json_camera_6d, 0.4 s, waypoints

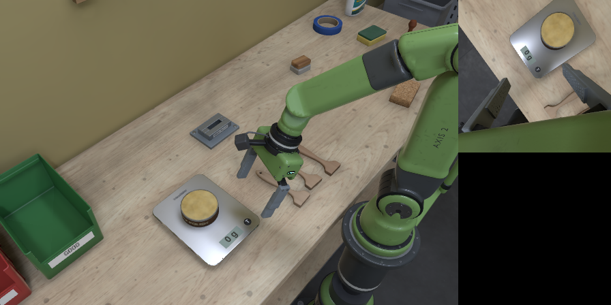R 55 84 820, -33 74 58, -42 -67 61, 104. Camera 796, -2 -68 -74
{"arm": {"position": [0.055, 0.084, 0.820], "rotation": [-0.844, 0.044, -0.535, -0.423, -0.668, 0.612], "gripper": 0.104}}

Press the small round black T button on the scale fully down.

{"done": true}
